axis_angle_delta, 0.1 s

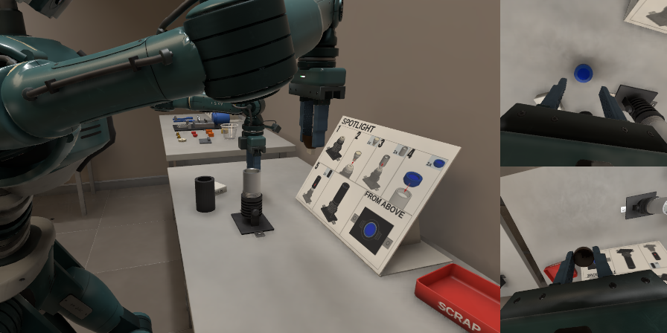R 504 -181 292, 0 0 -100, 0 100 0, 34. L 546 244 91, 0 0 -100, -6 -100 0, 62. Base. Camera 209 -683 419, 32 90 -30, 94 -33 0

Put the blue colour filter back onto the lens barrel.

right position: 0.0 0.0 0.0; rotation: 0.61 -0.48 -0.63 0.1; gripper: 2.8
left position: 0.0 0.0 -3.2; rotation: -0.25 -0.96 0.09 0.2
base: 0.0 0.0 0.0
